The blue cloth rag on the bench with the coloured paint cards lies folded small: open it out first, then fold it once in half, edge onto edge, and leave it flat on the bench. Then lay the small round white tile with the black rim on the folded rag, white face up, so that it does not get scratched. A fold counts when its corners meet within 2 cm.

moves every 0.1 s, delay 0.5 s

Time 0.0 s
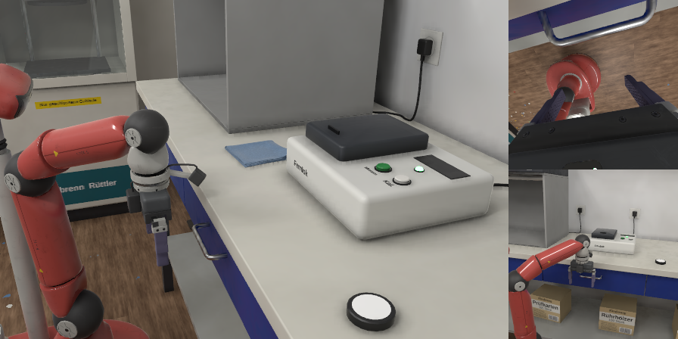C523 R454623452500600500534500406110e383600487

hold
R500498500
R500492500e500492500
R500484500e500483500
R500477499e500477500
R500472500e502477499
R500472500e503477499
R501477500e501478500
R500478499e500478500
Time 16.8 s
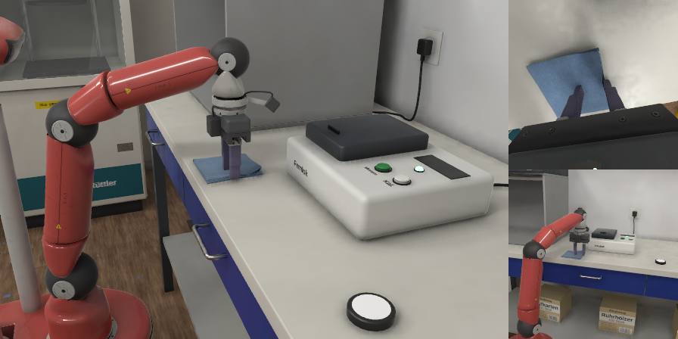C523 R489597482500600500534500406038e409573488

R498500502
R499500502500500499497
R499499502
R498499502500500500497
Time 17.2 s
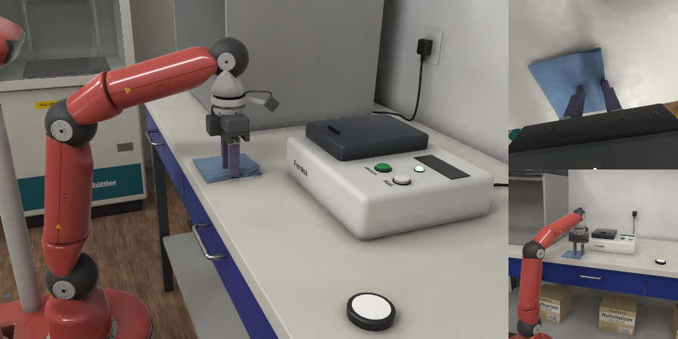C523 R488598483500600499534500406032e408572488

R498500502
R498500502500500500497
R498500502
R498500502500500500497
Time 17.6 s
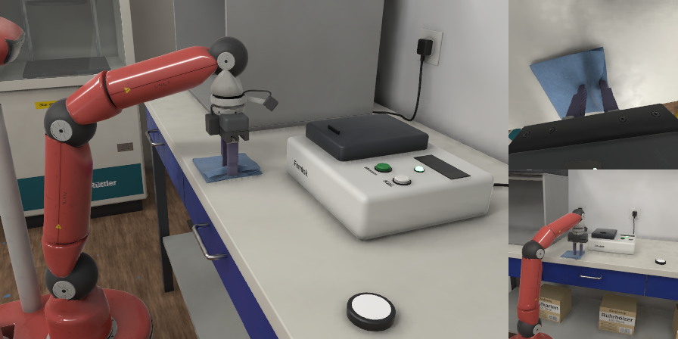C523 R488598485500600499534499406026e408572488

hold
R499500500500500500497
hold
R500500500500500500497
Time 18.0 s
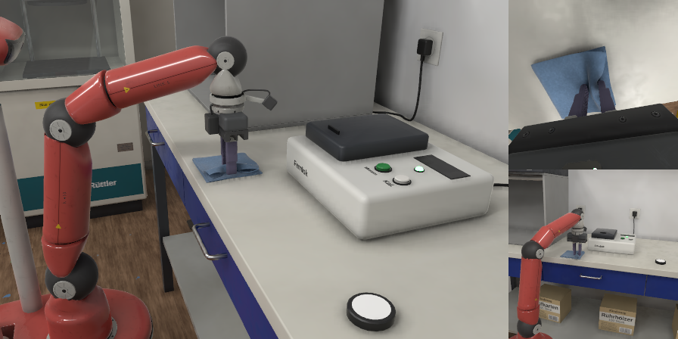C523 R488597486500600499534499406020e407572488

hold
R500500499500500500497
hold
R499500499500500500497
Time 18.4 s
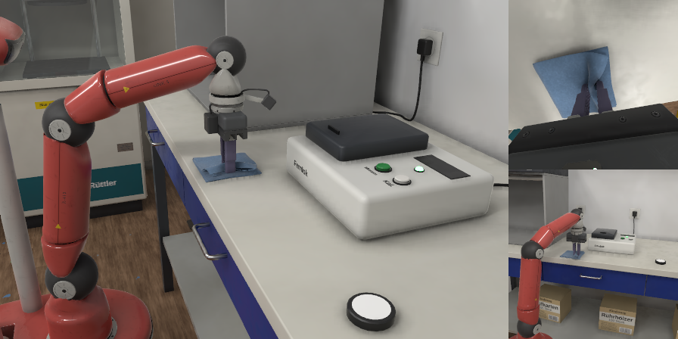C523 R487597486500600499534499406014e407572488

hold
hold
hold
hold
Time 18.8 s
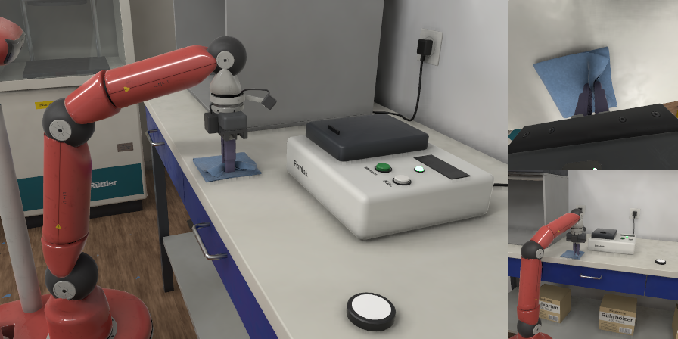C523 R487597487500600499534499406007e407572488

R498490502501500499500
R496480507503500498500
R494470515506500496500
R491466522509499495500
R488468529512499495500
R486475535515499496500
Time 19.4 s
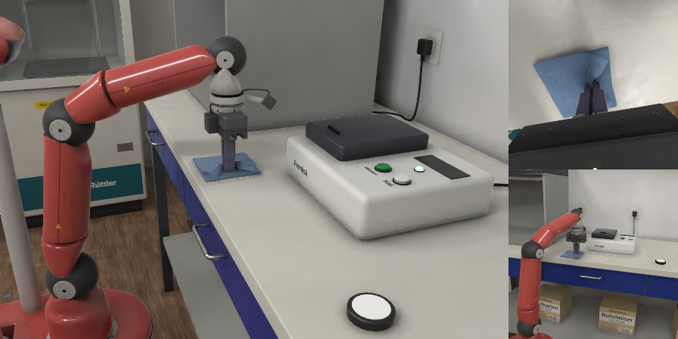C523 R487597487500600499534499406004e407572488

R485485540517498499500
R484494542517498504500
R484506541513498509500
R486515537507499512500
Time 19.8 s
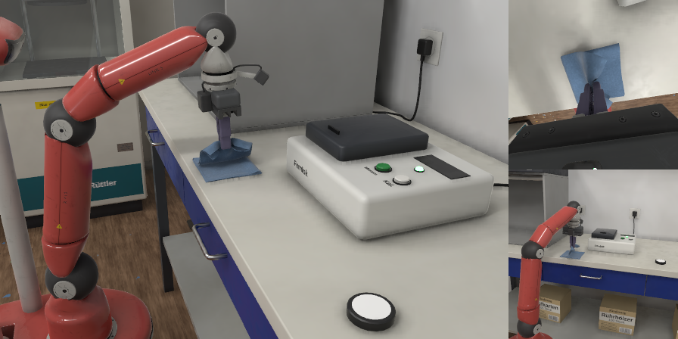C523 R485585494506599509535506407004e407572488

R489521530502499511500
R491523523499500509510
R494517514499500506504
R496510507499500503515
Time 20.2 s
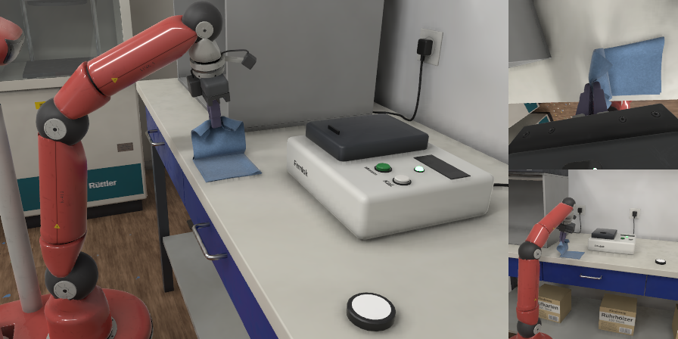C523 R479580508506596528537524410004e404572489

R498504503500500501500
R498502502500500500512
R497502504
R496504508
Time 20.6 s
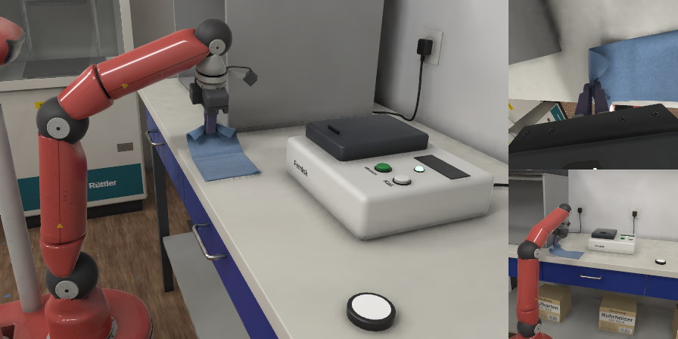C523 R474589523490594532533534412009e403572490

R495506512
R494507514
R493507516
R492503517
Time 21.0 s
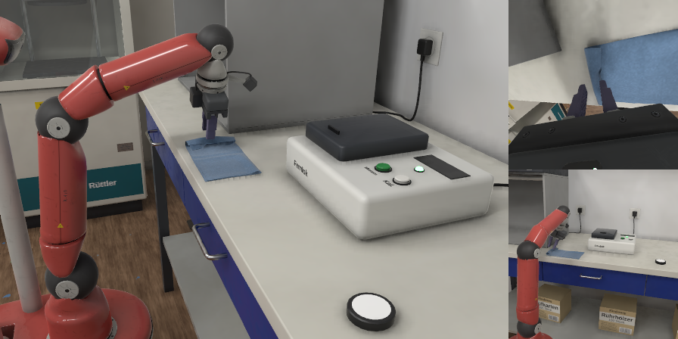C523 R474591525488594532532534412025e403572490

R494492513
R496481507500499500500
R499477499499495498500
R500479494496490495503
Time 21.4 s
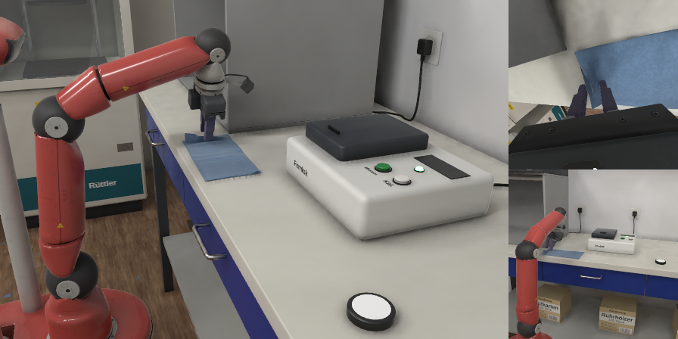C523 R472594530488594532532534412025e401572490

R500485491493484491500
R500489490491479489500
R500492489490477487500
R500493488490477487503
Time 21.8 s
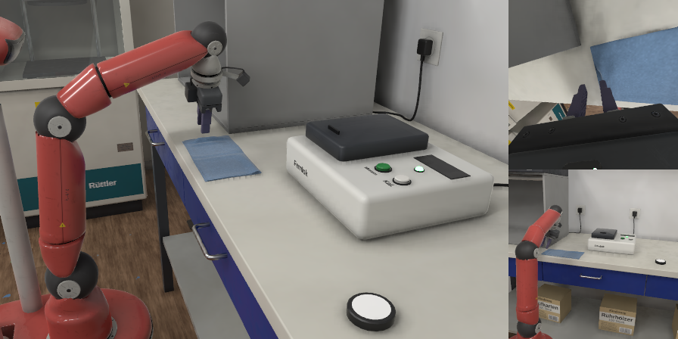C523 R470590535488594531533533412025e402572491

R499495488490477487500
R499497488490476488500
R499499487493474492500
R499500487496472497500
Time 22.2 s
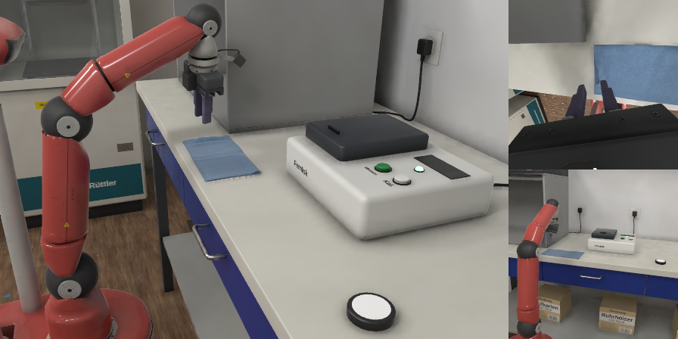C523 R470584533493598521554521418028e405572492

R499503486497472501500
R499505487497471501503
R498505487497472501500
R498505487497472501500
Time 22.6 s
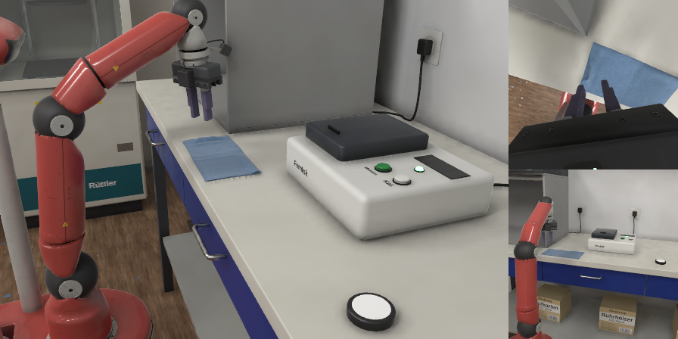C523 R470582528508600506583496444031e401572492

R498505487497472501500
R498505488497474501500
R498504491498480500500
R499503493499486500500
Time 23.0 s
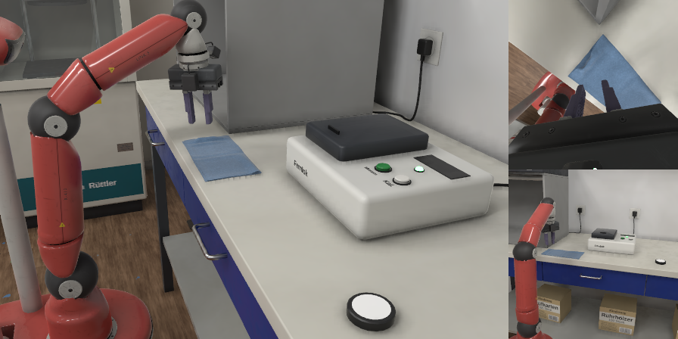C523 R470584523506600504598495481034e399572491

hold
hold
R500499499500500500500
hold
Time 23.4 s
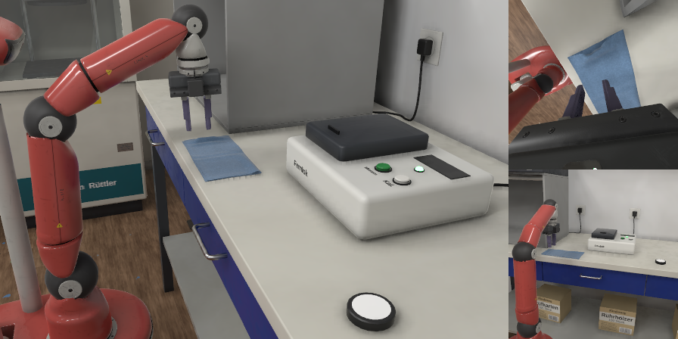C523 R469586518503600502598497519034e397572490

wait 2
R497506500500499501500
R494513501499498502503
R491518503499497502500
R491519503499496502500
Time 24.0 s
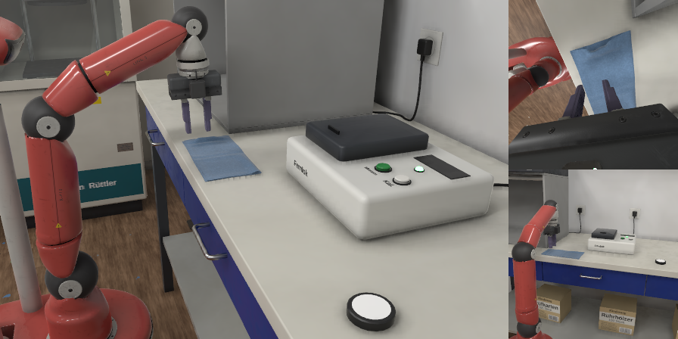C523 R469587517503600501596497528034e396572489

R493516502
R497511500500499501500
R499508499
R500506499
R500504499
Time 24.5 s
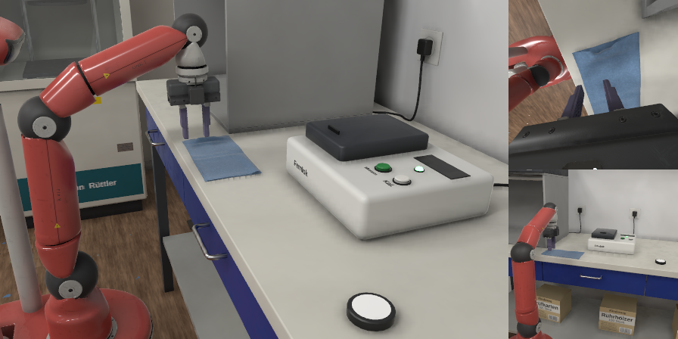C523 R467591518501600500595499530037e394572489

R500501499500500500494
R501500499
R502500500500500500494
R503500500
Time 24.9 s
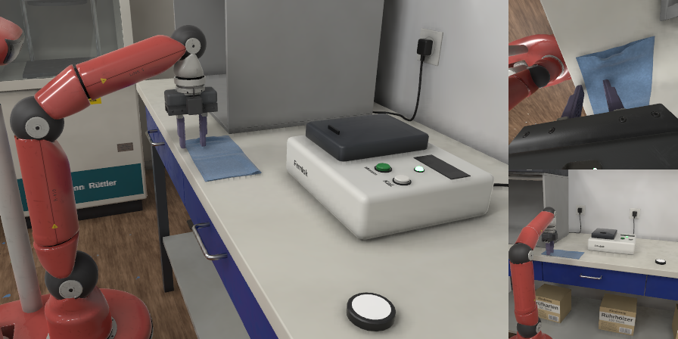C523 R465597519499600500595501532037e391572488

R503500500500500500494
R503500500
R502500500500500500494
R502500500
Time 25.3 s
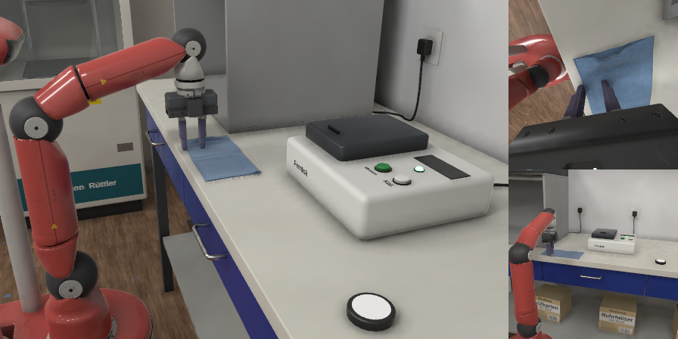C523 R465598519499600500595501532030e391572488

R503500500500499500496
R503500500
R503500500500500500497
R503500500
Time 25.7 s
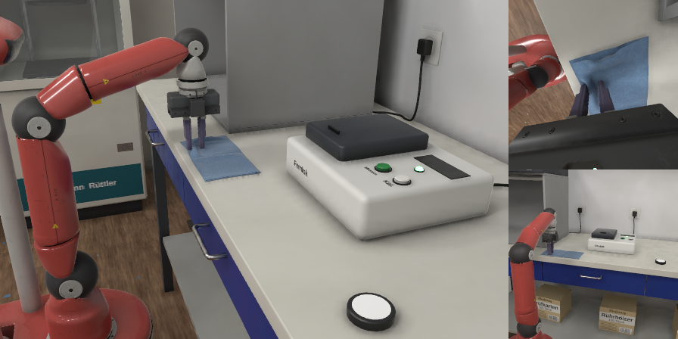C523 R466598519500600500595501532018e392572488

R503500500
hold
R500500499500500500497
hold
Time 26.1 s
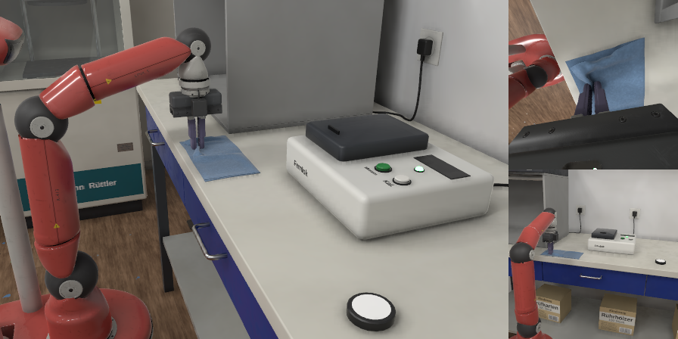C523 R468598520500600499594501533007e393572489

hold
R503491500501500499504
R507480501502500498500
R513470503503500496500
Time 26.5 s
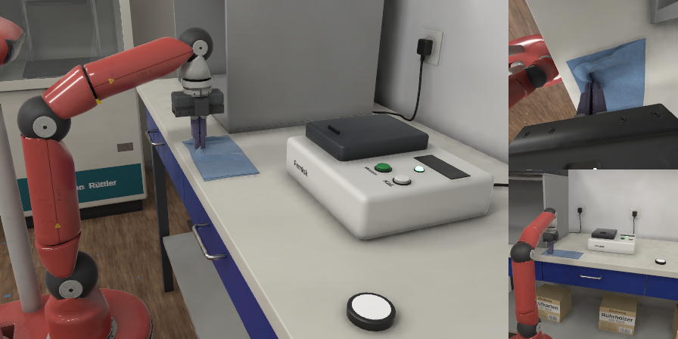C523 R469598520500600499594501533003e394572489

R519464506504500494500
R527465509506500491500
R533471511509500489500
R539480512511500486500
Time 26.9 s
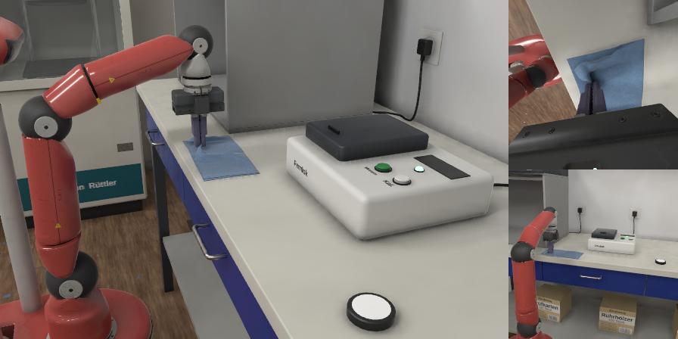C523 R469596520500600500594500533003e395572489

R542488513511500484500
R542500514509500486500
R540511513507500490500
R534521511505500494500
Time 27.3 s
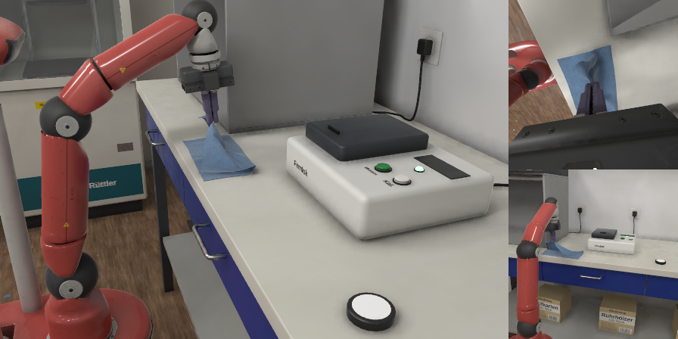C523 R478582524510599507594488533003e404572492

R527525508
R518522506
R512517503500501499510
R507511502500500499506
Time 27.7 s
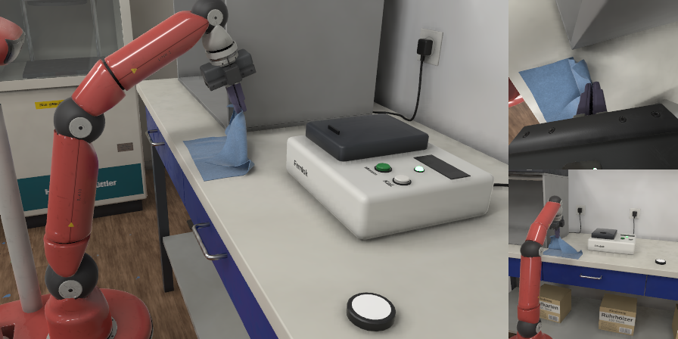C523 R495579530528594520590467530003e411573493

R504505501500500500509
R504502500
R505503500
R508506502
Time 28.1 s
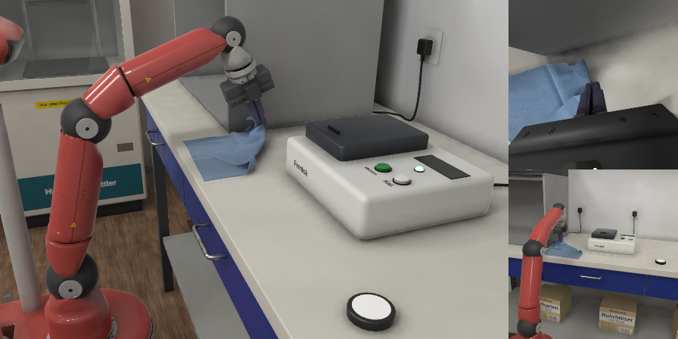C523 R505588533531592522588463529003e414574494

R511508503
R515508505
R516507505
R516501505500500499503
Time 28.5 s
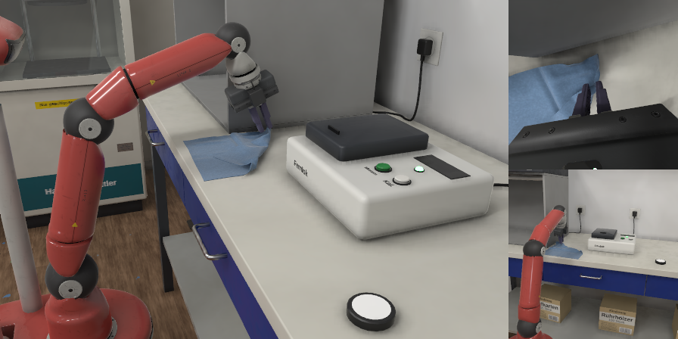C523 R508591534531592522588463529012e415574494

R514493504500500499507
R506482500501502500500
R496474494501504502503
R483475485500512505500
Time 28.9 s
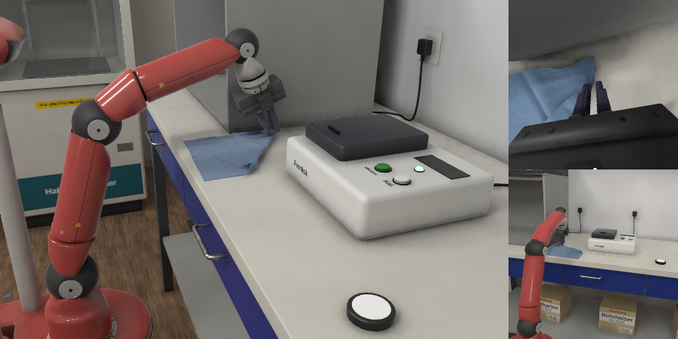C523 R513594536531592522588463529012e418575495

R475483479499520508503
R471488475500525509500
R470489472500527510500
R469489471500527510500
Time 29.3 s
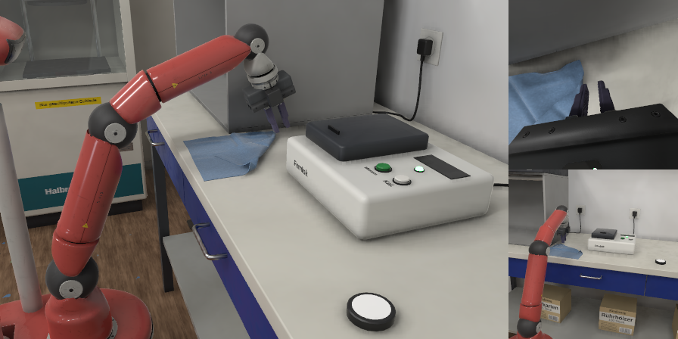C523 R518592537532592522589463528019e426577498

R469491472499527510503
R471495471500527510500
R473499471500527509500
R476503471501526508500
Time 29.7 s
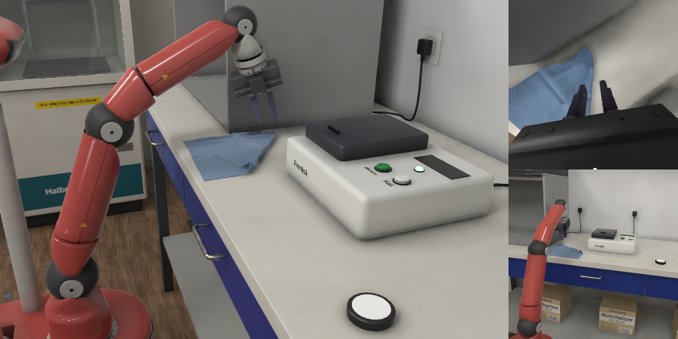C523 R507583529527595514596473500025e424577498

R478506474501524507500
R483506479501519505500
R488504485500513503500
R494501492500507502500
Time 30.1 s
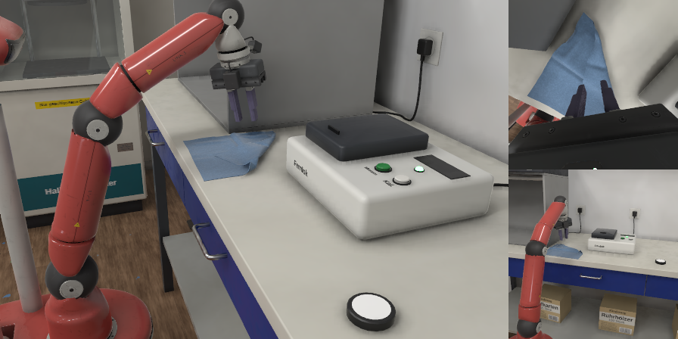C523 R495581517517598505592486463028e419575495

hold
hold
hold
R499508501500501501503
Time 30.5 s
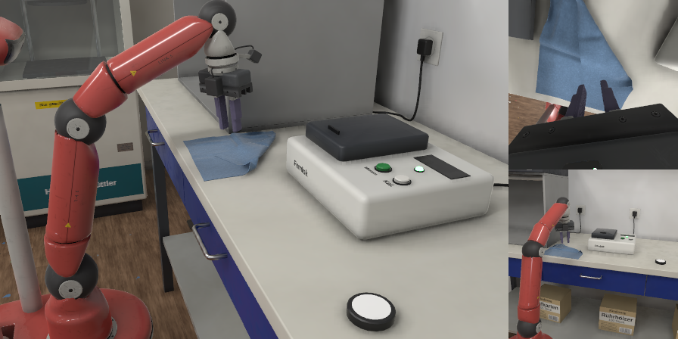C523 R488583509510599502578494438028e411573492

R499517503500502503507
R499524506499503505500
R499526506499503506500
R499523505500502505500
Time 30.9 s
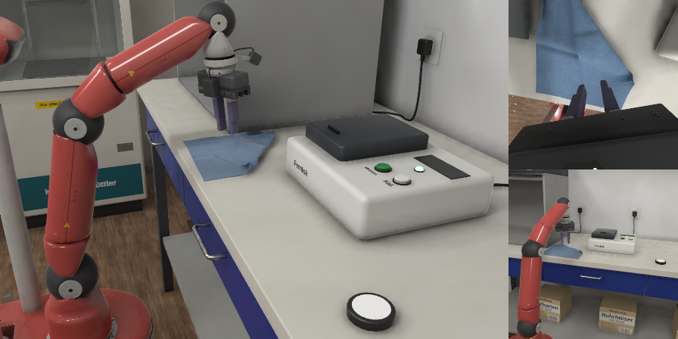C523 R486583507508600502574495433028e411573492

R498516502500501503500
R499509500500501501500
R499507499
R500505499
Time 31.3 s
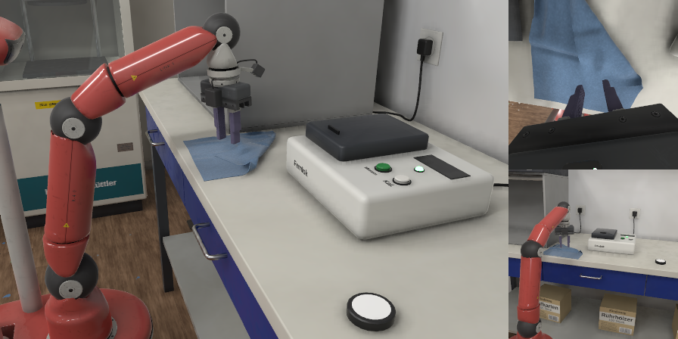C523 R486591509503600501572498431035e409573492

R500502499500500500495
R501500498
R501500497500500500494
R501500497501500500494
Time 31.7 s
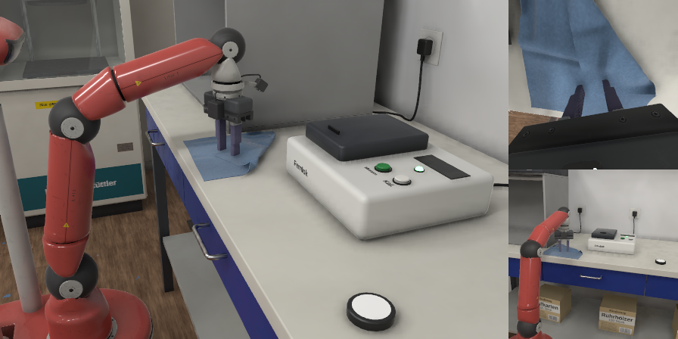C523 R486597510499600500571501429035e409573492

R501500497501500500494
R502500497500500500494
R502500496500500500494
R502500496500500500494
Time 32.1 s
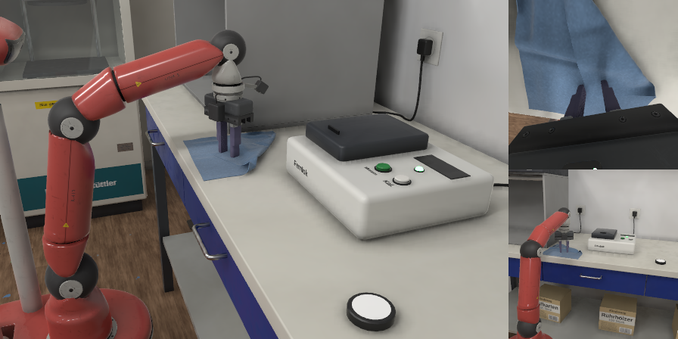C523 R486598510499600500571501429027e408573492

R501500497500500500495
R501500497500500500497
R502500497500500500497
R502500496
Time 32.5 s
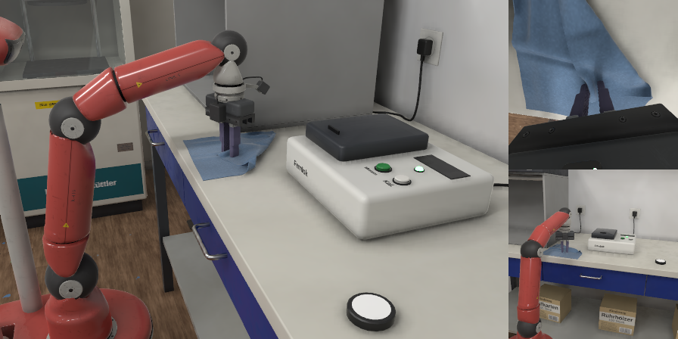C523 R487598509499600500571501429014e409573492

hold
R501500497
R500500498500500500497
hold
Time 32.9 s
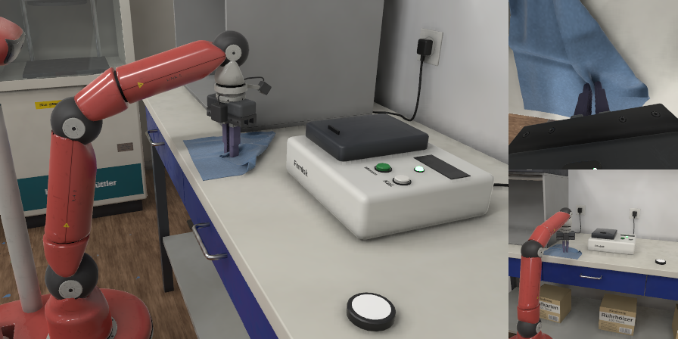C523 R488598508499600500571501429007e410573492

R499500499500500500504
hold
hold
hold
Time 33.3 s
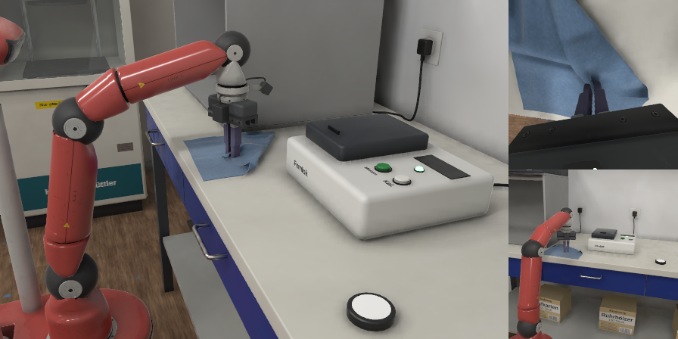C523 R489598508499600500571501429006e410573492

hold
R502493498500496498500
R505484497500491497500
R509476496500486496500
R512473495499484495500
R513477494498483493500
R513482494498482491500
R514486494498482491500
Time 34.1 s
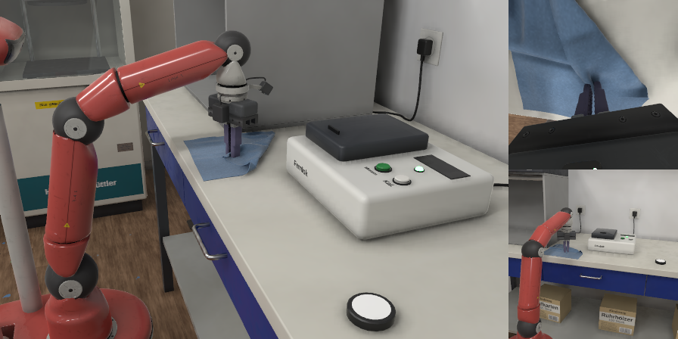C523 R489597507500600500572500431006e411573492

R516488494498482491500
R516490494497483491500
R515491494496483491500
R514494494496483491500
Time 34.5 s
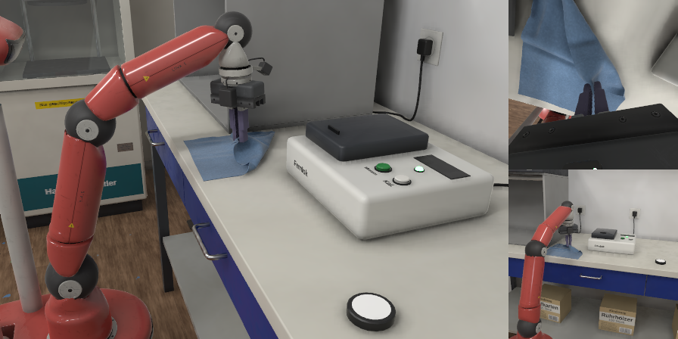C523 R494587506507600499585494448007e416574493

R515496494496483491500
R515498493495483491504
R515500494494483491500
R515503494494482493500
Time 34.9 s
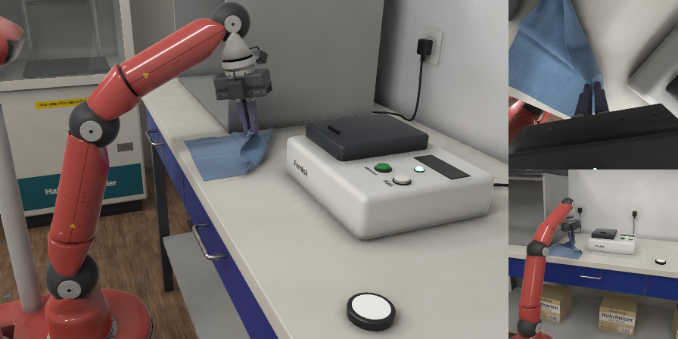C523 R500582504519598500594481471007e418575493

R516505494493482494500
R516507493493483495500
R516509494494484495500
R517515493496490497500
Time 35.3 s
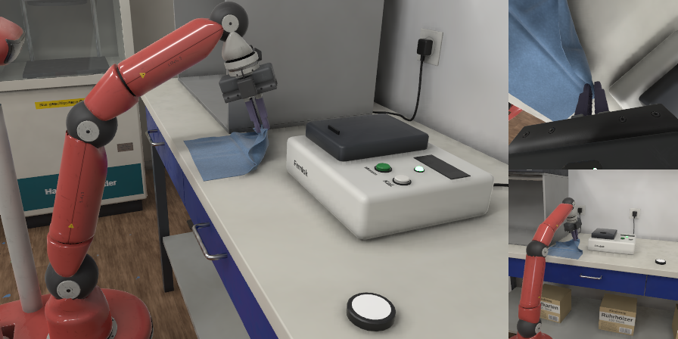C523 R506581502530595500595470493007e417574492

R517519493499496499509
R513516495500500500500
R507509497500501500510
R503503499
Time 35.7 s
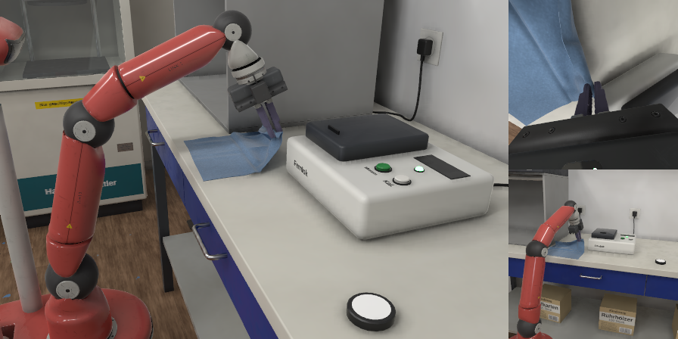C523 R513583499540592500589462524007e416574491

R503502500
R506503502
R509506503
R513508504
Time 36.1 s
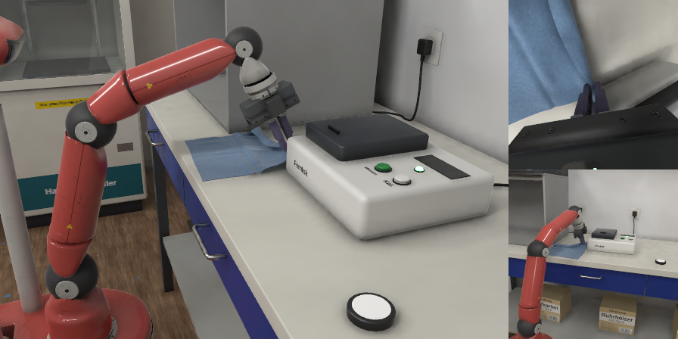C523 R520590497542591500586461533008e417574490

R515507504
R518504505
R517498505
R509485504
